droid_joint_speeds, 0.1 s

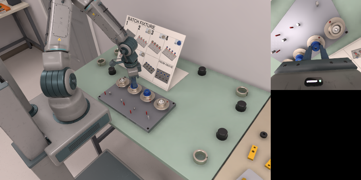R joints -40 43 -58 137 68 39 144, 396 -50 78, 0 1 -100, 58 82 1, 28. Torso joints 612. Base. Camera -169 -729 850, 47 56 -68, 68 -72 -12

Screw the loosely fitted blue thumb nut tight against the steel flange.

[-0.04, 0.00, -0.02, 0.01, -0.02, 0.00, 0.07, 0.63, -0.001, 0.000, 0.000, 0.00]
